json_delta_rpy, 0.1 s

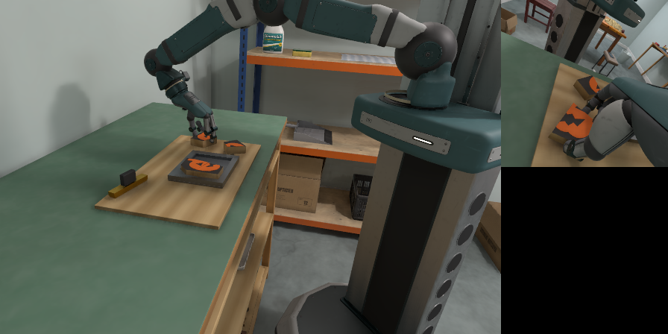R 380 -419 34, -17 -8 -98, -44 90 0, 31, tips 15 14 124, 15 77 125, 6 43 73. Base. Camera 741 448 378, -47 -77 -42, -86 50 5

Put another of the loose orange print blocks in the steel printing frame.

{"arm": {"position": {"x": -0.4, "y": 0.7, "z": 7.9}, "rotation": {"roll": -1.2, "pitch": 0.3, "yaw": -0.4}, "grip": 0.17, "thumb": {"thumb_x": 0.0, "thumb_y": 2.3, "thumb_z": -0.3}, "index": {"index_x": -0.1, "index_y": -2.5, "index_z": -0.3}, "middle": {"middle_x": 0.0, "middle_y": 0.1, "middle_z": -1.6}}}
